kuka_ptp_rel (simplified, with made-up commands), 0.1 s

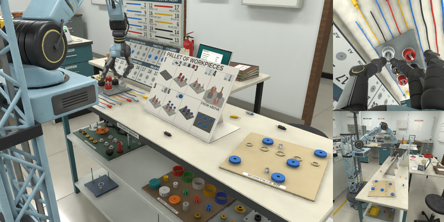R joints -22 50 14 91 -16 41 -100, 681 394 95, -1 1 -100, -81 59 1, 9, tips 0 -17 176, 30 101 174, 0 14 178, -30 100 174. Torso joints 582. Base. Camera -310 -841 566, 68 62 -41, 67 -74 -1

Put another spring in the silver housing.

PTP_REL {A1 0.04, A2 0.08, A3 -0.01, A4 0.04, A5 -0.03, A6 -0.12, A7 -0.02}
GRIP(0.0)
